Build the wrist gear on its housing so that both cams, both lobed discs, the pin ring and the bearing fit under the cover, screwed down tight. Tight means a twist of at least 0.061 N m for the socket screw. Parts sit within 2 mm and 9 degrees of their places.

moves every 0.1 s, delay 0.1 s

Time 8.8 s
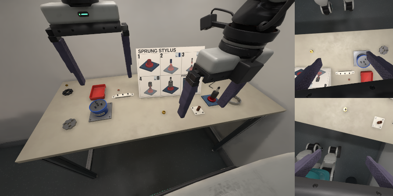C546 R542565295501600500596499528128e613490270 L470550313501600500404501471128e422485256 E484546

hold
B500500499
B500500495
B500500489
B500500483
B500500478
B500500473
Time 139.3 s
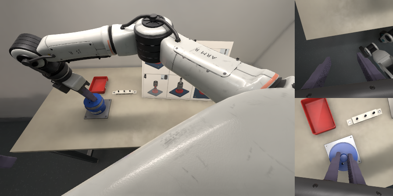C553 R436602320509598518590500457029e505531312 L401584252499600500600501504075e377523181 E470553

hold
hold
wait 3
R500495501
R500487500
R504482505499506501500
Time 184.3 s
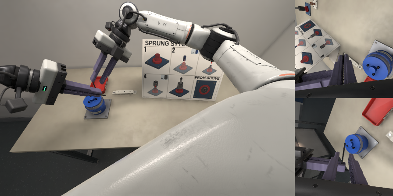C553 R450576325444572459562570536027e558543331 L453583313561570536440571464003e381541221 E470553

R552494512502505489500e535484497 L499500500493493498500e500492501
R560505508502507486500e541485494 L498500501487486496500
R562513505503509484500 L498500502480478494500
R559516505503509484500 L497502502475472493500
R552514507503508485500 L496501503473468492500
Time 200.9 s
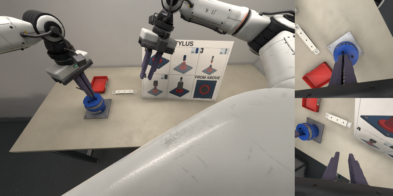C554 R499581334470593477591535522027e589534324 L438594320500600501461501408003e406518252 E470553

L501500496500446500500
L502500496500446500500
L502500496500447500500
L503499497500447500500e503489499
L504499498500447500500e505488500
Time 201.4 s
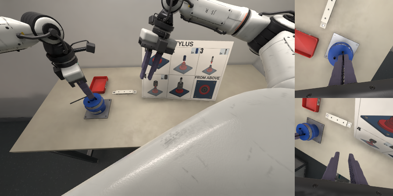C553 R499581334470593477591535522027e589534324 L439594317499600500566501425003e406515251 E470553

L504500499500447500500e505490500
L504500500500447500500
L504500500500447500500
L505499501500446500500
L505499501500446500500
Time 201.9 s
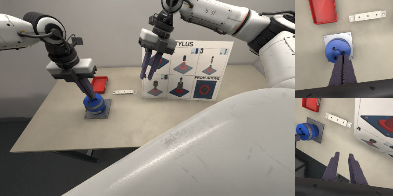C553 R499582334470593477591535522027e589534324 L441594317499600500599501516003e408510251 E470553

L504500503500447501500
L503500503500447500500
L502500503500447500500e512490503
L502500504500447500500e513489503
R500500500 L501500504500447500500
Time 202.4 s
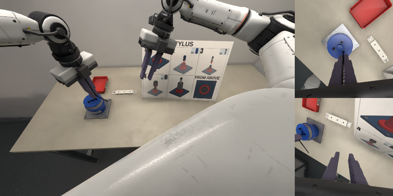C553 R499582334470593477591535522027e589534324 L443594318500600499538501593003e413505252 E470553

L500500504500447500500
L499500504500447500500
L498499504500450500500
L499499503500469500500
hold
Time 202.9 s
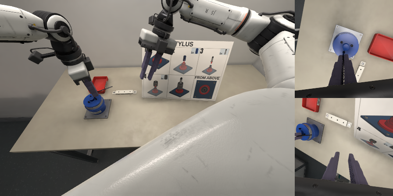C553 R499582334470593477591535522027e589534324 L442594321500600499443501582003e419501254 E470553

L499500500500499500500
hold
L500501500
L500503500
L500505500
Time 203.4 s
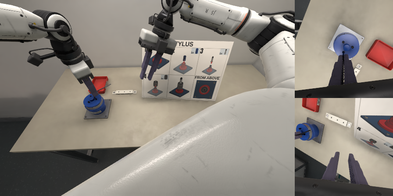C553 R499582334470593477591535522027e589534324 L442594321501600499435501576003e420501254 E470553

L500504500
L501502500
L500501500
L499501501
L498501500
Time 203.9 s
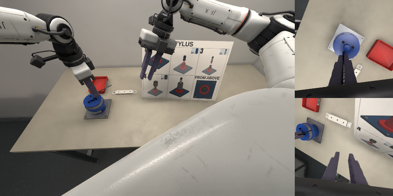C553 R499582334470593477591535522027e589534324 L442596321501600499436501576003e420502254 E470553

hold
hold
L499501499
L500501498500501500500
L500501499499502500500
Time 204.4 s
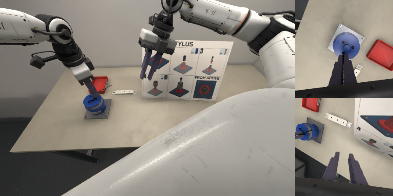C553 R499582334470593477591535522027e589534324 L442596321501600500436501577003e419502254 E470553

L500501499499503500500
L500501500500507501500
L500502498500525501500
L500502497500544500500
L499501496500552500500
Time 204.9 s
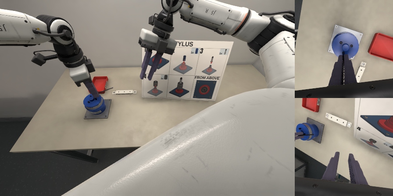C553 R499582334470593477591535522027e589534324 L442596321500600499460501592003e418503254 E470553

L499501495500553500500
L498501495500553500500
L498501495500554500500
L497502496499554500500e493507498
L497502497499553500500
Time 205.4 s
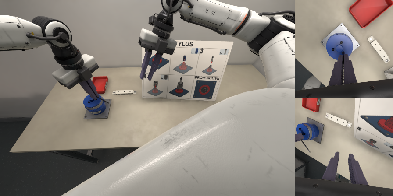C553 R499582334470593477591535522027e589534324 L443596318500600500557500582003e412507252 E470553

L496502498500553500500
L495502499500553500500
L495502500500553500500
L495503501500553500500
L495503501500553500500
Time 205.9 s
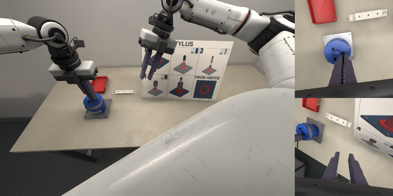C553 R499581334470593477591535522027e589534324 L440596317499600500600501495003e408512252 E470553

L495503501500553500500
L496503502500553500500e497507500
L496503503500554500500e499506501
L497503503500554500500
L498503504499553500500
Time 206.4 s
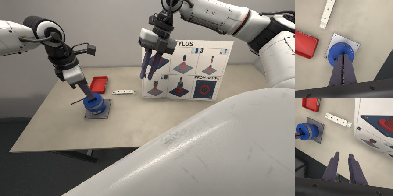C553 R499581334470593477591535522027e589534324 L438596318500600501557501418003e406516251 E470553

L499502504499553501500
L500502504500553501500
L501502504500553500500
L501502504500554500500
L502502503500554500500e503503504
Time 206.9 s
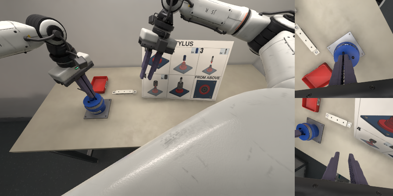C553 R499581334470593477591535522027e589534324 L438596320501600501451501413003e406521253 E470553

L503502503500553500500
L503502502500553501500
L503502501500550501500
L502502500500531500500
hold
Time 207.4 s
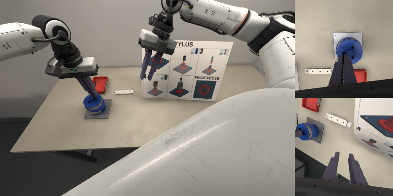C553 R499582334470593477591535522027e589534324 L440597322501600500401501489003e407524254 E470553

hold
hold
L499499500499497501500
L498496500499491501500
L497494499500474500500
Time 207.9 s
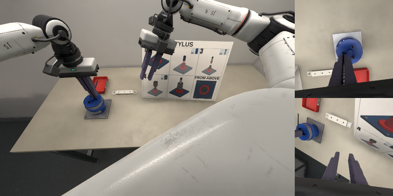C553 R499582334470593477591535522027e589534324 L440597322501600500400501491003e407524254 E470553

L496495498501456500500
L497498498500448500500
L497499498500446500500e500492498
L497499497500446500500e499491497
L497499496500447500500e498493497
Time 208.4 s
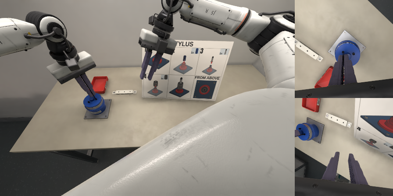C554 R499582334470593477591535522027e589534324 L438595320500600501443501418003e407520253 E470553

L498499496500447500500e498493497
L500500495500447500500e498493497
L502499495500447500500e499492497
L502500496500447500500e500492497
L503500496500447500500e501493498
